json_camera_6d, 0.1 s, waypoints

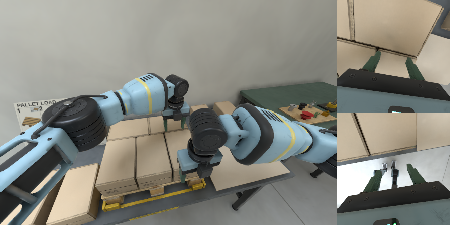R 83 202 388, 1 80 61, 97 -16 20, 70. L 26 68 568, 0 79 61, 97 -14 19, 70. Base. Camera 612, 0 -80 -61
{"right": {"position": [0.083, 0.202, 0.388], "rotation": [-0.253, -0.584, 0.771, 0.967, -0.159, 0.198], "gripper": 0.070}, "left": {"position": [0.026, 0.068, 0.568], "rotation": [-0.234, -0.595, 0.769, 0.972, -0.141, 0.187], "gripper": 0.070}, "base": [0.000, 0.000, 0.000]}

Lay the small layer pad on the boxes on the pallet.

{"right": {"position": [0.083, 0.202, 0.387], "rotation": [-0.246, -0.590, 0.769, 0.969, -0.156, 0.190], "gripper": 0.070}, "left": {"position": [0.027, 0.068, 0.566], "rotation": [-0.231, -0.600, 0.766, 0.973, -0.139, 0.184], "gripper": 0.070}, "base": [-0.036, -0.027, 0.061]}
